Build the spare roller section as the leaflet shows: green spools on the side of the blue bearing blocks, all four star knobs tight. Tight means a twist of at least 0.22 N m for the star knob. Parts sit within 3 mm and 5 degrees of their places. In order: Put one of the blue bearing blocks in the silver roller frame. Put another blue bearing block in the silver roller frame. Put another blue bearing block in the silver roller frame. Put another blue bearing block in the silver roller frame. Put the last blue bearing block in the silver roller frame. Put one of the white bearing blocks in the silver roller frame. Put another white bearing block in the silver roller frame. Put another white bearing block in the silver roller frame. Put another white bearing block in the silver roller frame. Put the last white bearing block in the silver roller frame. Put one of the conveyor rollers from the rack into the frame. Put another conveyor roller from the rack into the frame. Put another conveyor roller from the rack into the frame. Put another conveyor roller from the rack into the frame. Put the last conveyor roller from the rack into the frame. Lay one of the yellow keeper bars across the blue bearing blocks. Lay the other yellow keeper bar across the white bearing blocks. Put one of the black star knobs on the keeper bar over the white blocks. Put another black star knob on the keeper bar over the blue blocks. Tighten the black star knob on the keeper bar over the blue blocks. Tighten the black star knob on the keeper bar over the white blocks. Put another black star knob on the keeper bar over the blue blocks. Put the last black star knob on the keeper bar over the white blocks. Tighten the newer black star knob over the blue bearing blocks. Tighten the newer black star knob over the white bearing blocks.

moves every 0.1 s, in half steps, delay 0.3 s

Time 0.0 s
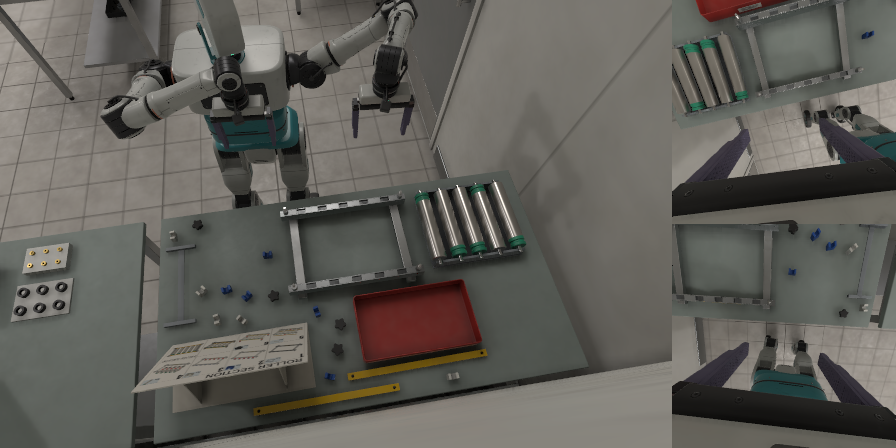C565 R434740426500600501400500493128e364697414 L529736432499600500400499494128e544691501

hold
B500500502
B500500508
B500500517
B500500525
R502500501 L502500501 B500500533
B500500540
L501500503 B500500547
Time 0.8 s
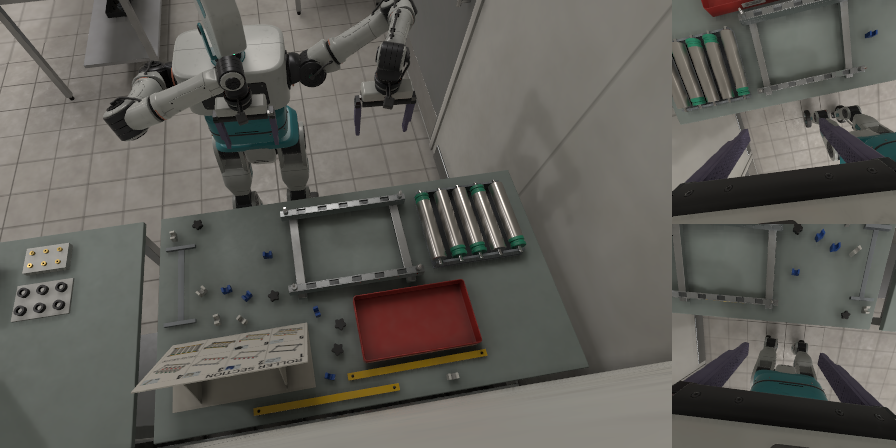C565 R437740427500600501401500489128e368697412 L532736437499600500401499489128e543691507

B500500554
B500500560
B500500565
B500500570
R502500501 B500500574
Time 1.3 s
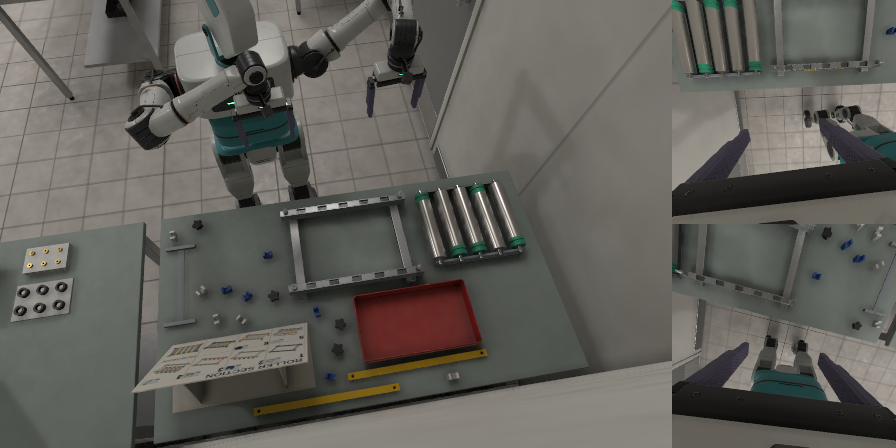C565 R451740432500600501405500470128e386697404 L542736460499600500404499471128e540691531

L501500501 B500500577
B500500580
B500500582
B500500582
B500500581
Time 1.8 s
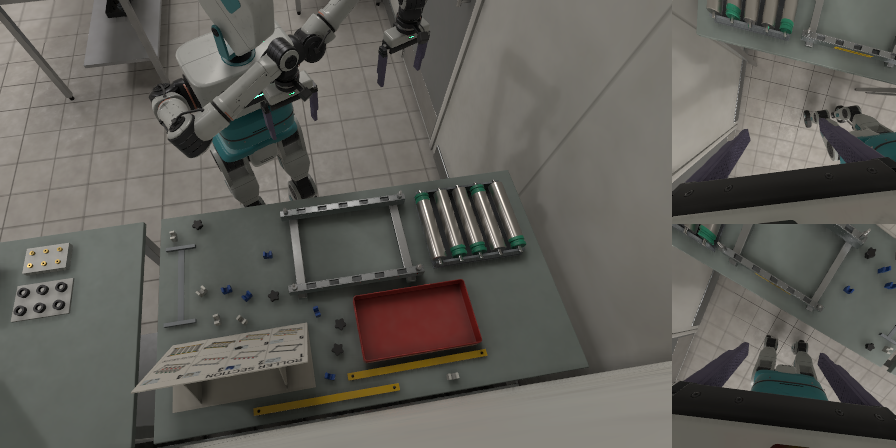C565 R469740444499600501417500445128e414697399 L548736497499600500417499445128e526691565

B500500581
B500500579
B500500576
B500500573
B500500569
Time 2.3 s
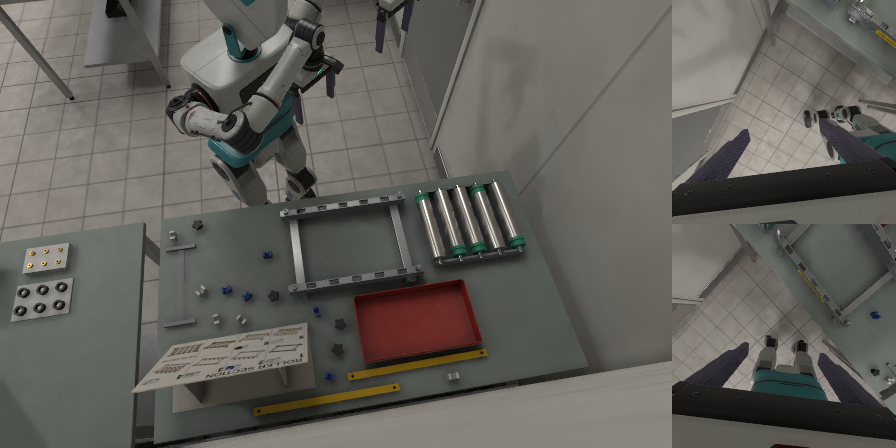C565 R484740463499600500438500422128e445697403 L543736537499600499438499422128e501691595

B500500564
B500500558
R500500498 B500500552
L500500498 B500500545
B500500538
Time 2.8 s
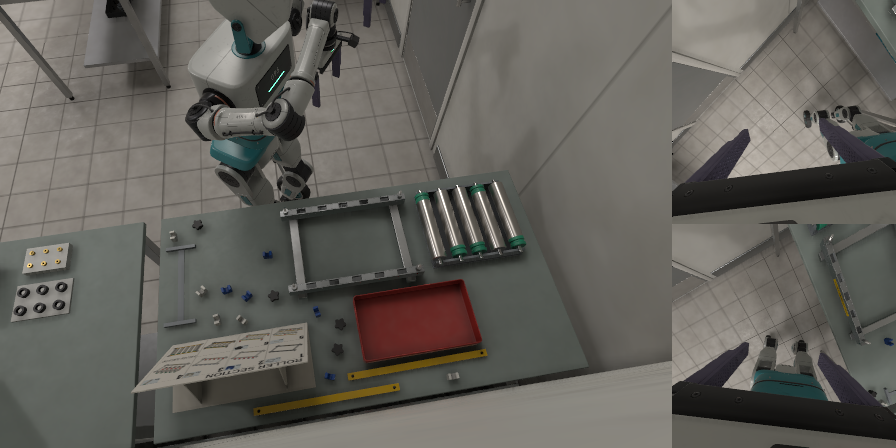C565 R490740479499600500458500409128e465697411 L531736565500600499457499410128e479691610

B500500530
B500500522
B500500514
R500500498 L502500498
B505500501
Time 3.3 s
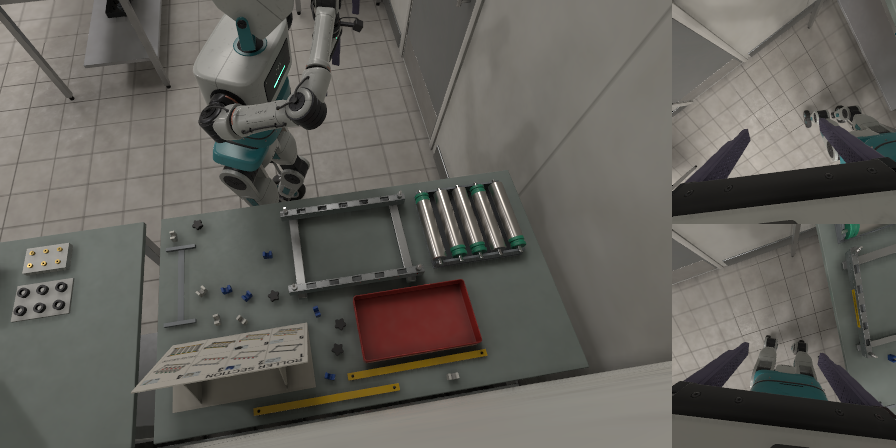C565 R493740490499600500472500404128e479697420 L520736581500600499471499404128e460691619

B515500500
L502500498 B527500500
B538500500
B548500500
B555500500
